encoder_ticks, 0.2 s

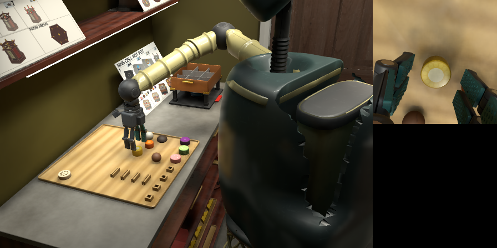R joints 100 18 73 108 -84 -74 68, 625 113 66, 0 0 -100, 33 -94 0, 62. Torso joints 655. Base. Camera -477 794 828, 66 -58 -47, -67 -74 -3
3191,2251,2882,3274,1088,1202,2824,62,655,0,0,2048

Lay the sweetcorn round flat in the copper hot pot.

3191,2253,2881,3274,1088,1203,2822,62,655,0,0,2048
